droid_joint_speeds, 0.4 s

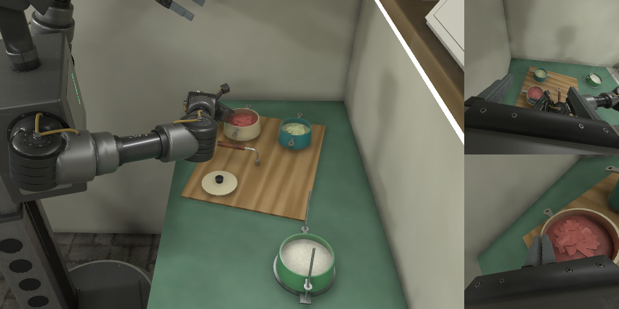R joints 75 -13 -99 68 -25 -41 -66, 605 255 66, 64 53 -56, 57 -81 -12, 5. L joints 161 -7 129 130 73 0 -41, 510 293 436, 76 -40 -51, -46 -89 1, 110. Torso joints 706. Base. Camera 280 -1035 947, 19 75 -63, 97 -26 -1

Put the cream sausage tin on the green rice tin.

[0.13, 0.02, 0.23, 0.15, -0.32, -0.10, 0.14, 1.00, 0.00, 0.00, 0.00, 0.01, 0.00, 0.00, 0.00, 0.00, 0.000, 0.000, 0.000, 0.000]
